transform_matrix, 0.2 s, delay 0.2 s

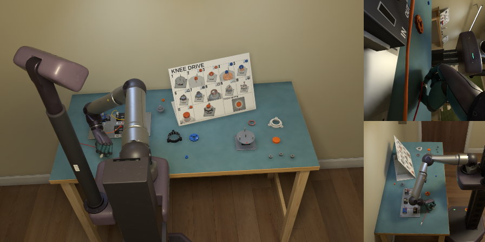R 355 243 4, -56 29 -77, -55 -83 9, 0, tips 18 35 106, 19 54 108, 6 43 64, -10 41 57, -21 40 52. Base. Camera -791 -227 1429, 69 4 -72, -1 -100 -7
matrix: 0.617 -0.550 -0.562 0.355 -0.474 -0.831 0.292 0.243 -0.628 0.086 -0.774 0.004; gripper: 0.000; thumb: 0.018 0.035 0.106; index: 0.019 0.054 0.108; middle: 0.006 0.043 0.064; ring: -0.010 0.041 0.057; little: -0.021 0.040 0.052
base: 0.000 0.000 0.000

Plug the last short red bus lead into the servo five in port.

matrix: 0.667 -0.534 -0.519 0.364 -0.478 -0.842 0.250 0.239 -0.571 0.081 -0.817 0.029; thumb: 0.018 0.040 0.104; index: 0.019 0.048 0.105; middle: 0.006 0.044 0.063; ring: -0.010 0.043 0.056; little: -0.021 0.041 0.051
